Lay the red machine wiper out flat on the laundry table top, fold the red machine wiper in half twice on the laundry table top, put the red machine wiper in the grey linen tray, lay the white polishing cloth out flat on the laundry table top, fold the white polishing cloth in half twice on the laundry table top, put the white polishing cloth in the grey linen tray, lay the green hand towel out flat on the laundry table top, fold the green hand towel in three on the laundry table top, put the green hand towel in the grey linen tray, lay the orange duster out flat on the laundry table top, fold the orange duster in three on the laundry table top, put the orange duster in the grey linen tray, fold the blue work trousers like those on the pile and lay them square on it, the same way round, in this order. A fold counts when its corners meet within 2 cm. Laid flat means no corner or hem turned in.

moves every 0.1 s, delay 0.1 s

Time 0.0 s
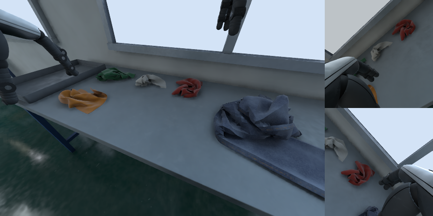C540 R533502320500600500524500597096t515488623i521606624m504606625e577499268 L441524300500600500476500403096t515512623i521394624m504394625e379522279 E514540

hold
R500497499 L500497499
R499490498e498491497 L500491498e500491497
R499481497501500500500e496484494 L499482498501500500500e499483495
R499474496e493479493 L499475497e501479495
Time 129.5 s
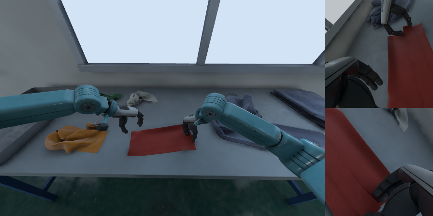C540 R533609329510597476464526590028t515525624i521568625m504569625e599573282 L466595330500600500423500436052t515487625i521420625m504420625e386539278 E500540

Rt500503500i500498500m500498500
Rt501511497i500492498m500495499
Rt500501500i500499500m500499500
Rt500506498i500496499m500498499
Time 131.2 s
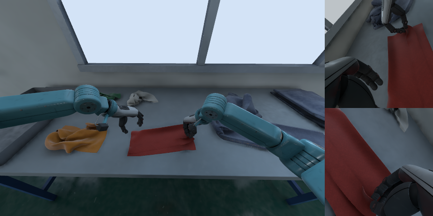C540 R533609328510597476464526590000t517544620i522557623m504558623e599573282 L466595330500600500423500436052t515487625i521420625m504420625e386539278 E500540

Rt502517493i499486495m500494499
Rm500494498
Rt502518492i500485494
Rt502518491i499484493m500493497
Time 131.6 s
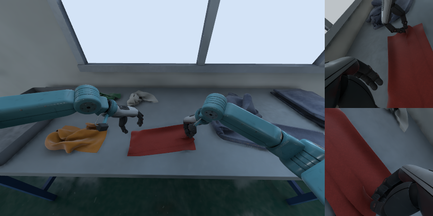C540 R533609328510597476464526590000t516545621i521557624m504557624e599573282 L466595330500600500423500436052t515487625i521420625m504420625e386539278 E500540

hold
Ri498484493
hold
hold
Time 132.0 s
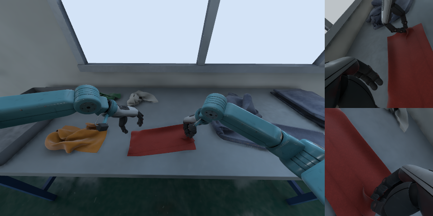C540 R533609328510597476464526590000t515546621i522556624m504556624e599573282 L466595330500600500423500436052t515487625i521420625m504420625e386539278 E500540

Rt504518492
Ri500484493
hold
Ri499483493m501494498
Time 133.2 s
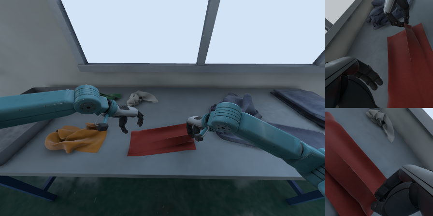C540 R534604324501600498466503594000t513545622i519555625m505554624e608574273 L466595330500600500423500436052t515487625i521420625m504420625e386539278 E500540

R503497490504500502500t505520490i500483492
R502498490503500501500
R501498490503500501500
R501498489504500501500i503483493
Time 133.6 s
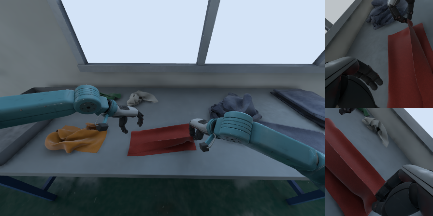C540 R535603321498600504466496594000t512545621i517555624m505554624e611575270 L466595330500600500423500436052t515487625i521420625m504420625e386539278 E500540

R501498491503500501500
R501499495
hold
hold
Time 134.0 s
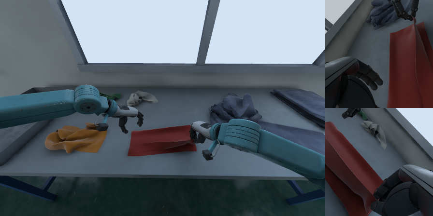C540 R536602318497600508466491594000t514545622i522554625m505554624e613575267 L466595330500600500423500436052t515487625i521420625m504420625e386539278 E500540

hold
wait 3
L512500496499494499500t500498500i500501500m500501500e506496506
L525501491498488498500t500494500i500504500m500502500
L532501489498485497500t500498500i500501500m500501500
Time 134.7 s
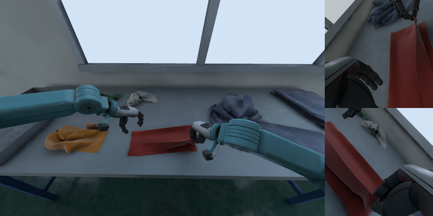C540 R536602318497600508466492594000t514545622i522554625m505554624e613575268 L470595329501600499427500432051t515486625i521420625m504420625e388538280 E500540

L532500489498484497500t500494500i500504500m500502500
L532500489498484497500t500500499i500501500m500502500
L532499488498485496500t500497500i500502500m500501500
L531500488498485496500t500493499i500505499m500503499
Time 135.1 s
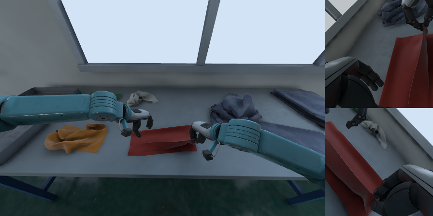C540 R536602318497600508466492594000t514545622i522554625m505554624e613575268 L481595325505600497442501419043t515481624i521424625m504422625e395539286 E500540

L531500489498485497500t500501500i500501500m500501500e529502517
L531500489497485497500t500498500i500503500m500502500e532501517
L528501489498485497500t500503500i500499500m500502500e531503515
L517508492499490498500t500501500m500502500
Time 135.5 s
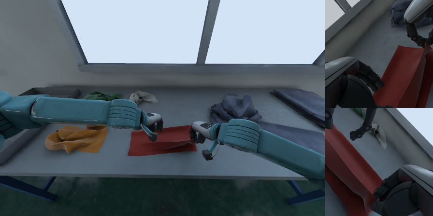C540 R535602318497600508466492594000t514545622i522554625m505554624e612575268 L496595320511599495464500407039t515479624i521427625m504424625e410541295 E500540

L507514496
L501517497
L500517497
L500517498
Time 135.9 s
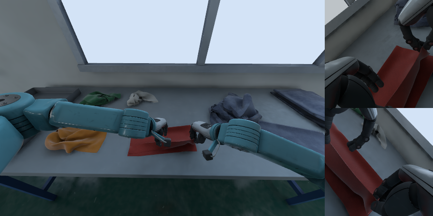C540 R536602318497600508466492594000t514545622i522554625m505554624e613575268 L499600318512599496469500405039t515480624i521426625m504426625e412545296 E500540

L500517498
L500517498
L500516498
L500510499
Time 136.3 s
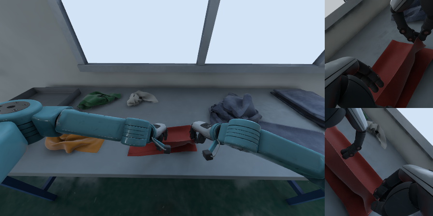C540 R536602318497600508466492594000t514545622i522554625m505554624e613575268 L499608317512599496469500405039t515480624i521426625m504426625e413551295 E500540

L499504499
hold
L500500500
hold
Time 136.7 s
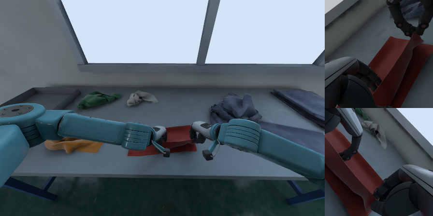C540 R536602318497600508466492594000t514545622i522554625m505554624e613575268 L499610316512599496469500405039t515480624i521426625m504426625e412551295 E500540

L497500499t500499500
L492500498500501499500t500495500i500503500m500501500e490496497
L487500497t500501500i500499500m500499500
L486500497499501499500t500495500i500503500m500502500
L486501496t500499500i500501500
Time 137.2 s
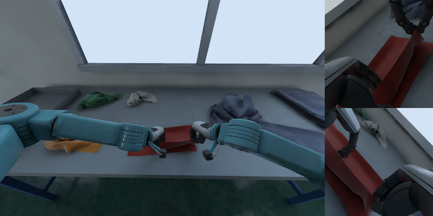C540 R536602318497600508466492594000t514545622i522554625m505554624e613575268 L496610315513599496468500405037t515478624i521426625m504426625e407550293 E500540

L486501497t500497500m500501500
L486501497500501499500t500492498i500506499m500503499
L486501497t500501500i501500500m500500501
L486501496t500496499i500503500m500502500
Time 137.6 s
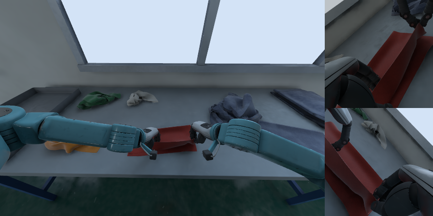C540 R535602318497600508466492594000t514545622i522554625m505554624e613575268 L490610314514599495467500405031t515474624i521429625m504428625e403550290 E500540

L486500497499501499500t500502501i500500501m500501501
L486500497i500499501m500501500
L486500497t500495499i500503499m500503499
L486501497500501500500t500500501i500503500m500502500
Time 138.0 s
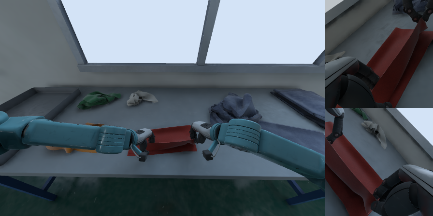C540 R536602318497600508466492594000t514545622i522554625m505554624e613575268 L484610313516599494466500406029t515474624i521430626m504430625e395550285 E500540

L487500497500501499500t500499500i500503500m500501500e487495490
L487500497500501499500t500495499i500504499m500502500
L487499498500501499500t500499500i500501500m499500500
L487500498499501499500t500497500i500502500m500501500
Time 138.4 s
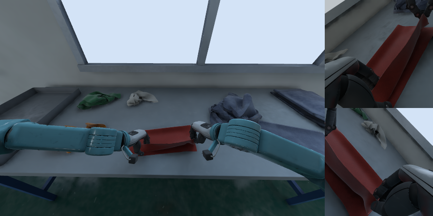C540 R536602318497600508466492594000t514545622i522554625m505554624e613575268 L479610312517598494465500406023t515471624i521434625m504432625e390549282 E500540

L487500498499501499500t500504501i500498501m500501500
L486500497i500499500m500502500
L487499497500501499500t500503500
L487499497t500501500
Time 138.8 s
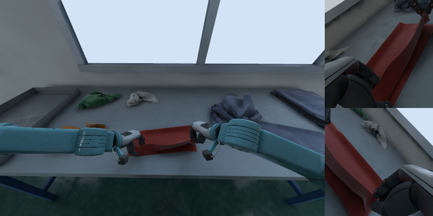C540 R536602318497600508466492594000t514545622i522554625m505554624e613575268 L473610311518598493464500407023t515472624i521434625m504433625e385548277 E500540

L487499497499501499500
L489499498
L492497499
L494496499
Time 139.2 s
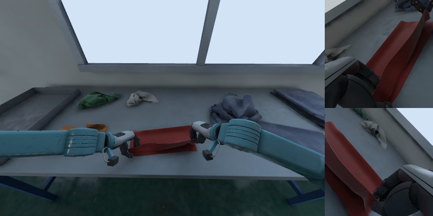C540 R536602318497600508466492594000t514545622i522554625m505554624e613575268 L468610309519598492462500407024t515473624i521434625m504434625e380547271 E500540

L495496500
L496496500
L496495499
L497496499
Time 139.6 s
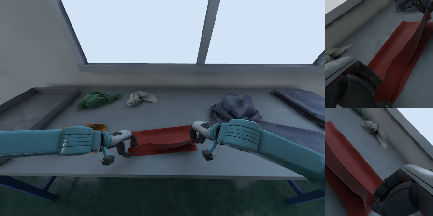C540 R536602318497600508466492594000t514545622i522554625m505554624e613575268 L466608309519598492463500407024t515473624i521434625m504434625e379546269 E500540

hold
hold
hold
hold
Lt500496500i500504500m500504500
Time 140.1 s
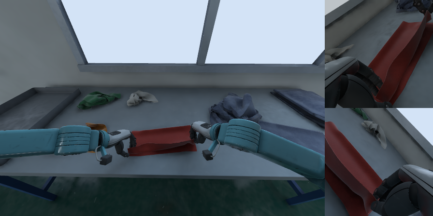C540 R536602318497600508466492594000t514545622i522554625m505554624e613575268 L465607309519598492463500407024t515473624i521434625m504434625e378546269 E500540

L499501500
Lt500498500i500501500m501500500
Lt501491498i500505499m500502499
Lt501485495i500508497m500504498
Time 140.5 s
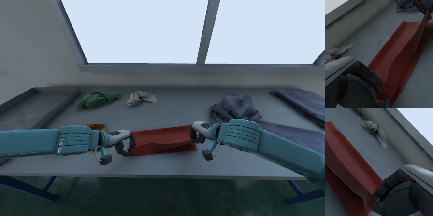C540 R536602318497600508466492594000t514545622i522554625m505554624e613575268 L465607309519598492463500407016t516468624i521438625m504437625e378546268 E500540

Li500508498m500505499
Lt501484494i499510496m500506498
L500501501t502485494i499511496m500506498
Lt502484493m500505498
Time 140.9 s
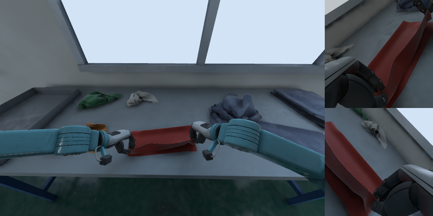C540 R536602318497600508466492594000t514545622i522554625m505554624e613575268 L465607309519598492463500407000t516456621i521444623m504443623e378546268 E500540

L500501501t502484493i499513495m500505499
L500500501t502484493
Lt502484493i500514495m500505499
Lt503483492i500515494
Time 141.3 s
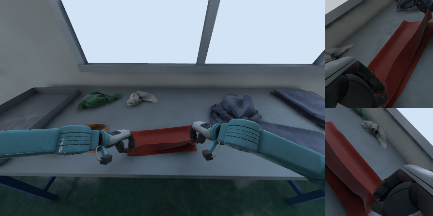C540 R536602318497600508466492594000t514545622i522554625m505554624e613575268 L465608309519598492463500407000t515455621i520444624m504446623e378546268 E500540

Lm501505498
Lt502482492i499515494m501505498
hold
Lm500505498
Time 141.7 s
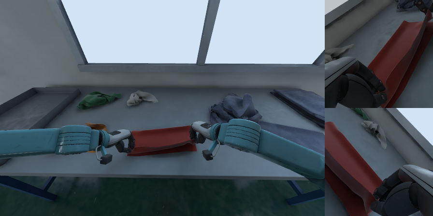C540 R536602318497600508466492594000t514545622i522554625m505554624e613575268 L465608309519598492463500407000t516455621i521445624m505447623e378546269 E500540

Lt503481491i499516493
Lm500506497
hold
hold
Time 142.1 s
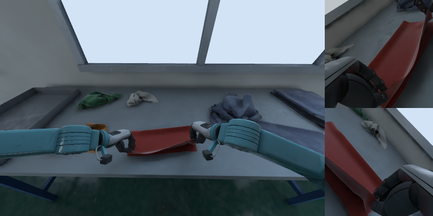C540 R536602318497600508466492594000t514545622i522554625m505554624e613575268 L465608309519598492463500407000t517455622i523445624m504447624e378546269 E500540

hold
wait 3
R499496506499500501500 L500495507500499500500
R498493512497499502500 L499489514500497501500
R497491515496499503500 L498485518501496501500e505489507
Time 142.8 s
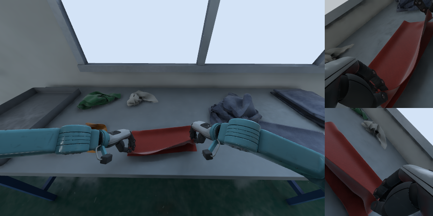C540 R535601319496600507466492594000t514545622i522554625m505554624e612574269 L465606311519598492464500407000t517455622i523445624m504447623e379545270 E500540

R498491515496500503500 L498485518501496501500
R498491515496500502500 L498485517500496501500
R498491515496499502500e495492510 L498485516500496501500
R498491515496499502500e496492509 L498486516501496501500
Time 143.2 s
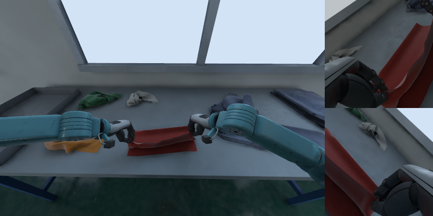C540 R534598324493600501466496594000t514545622i522554625m505554624e610573272 L464600318518598494468500405000t517455622i523445624m504447623e380541271 E500540

R498491515497500502500 L498485517501496502500
R498490518498500502500 L499485520501496502500
R499488522499501501500 L499485523500496501500
R499487523 L499486524500497501500
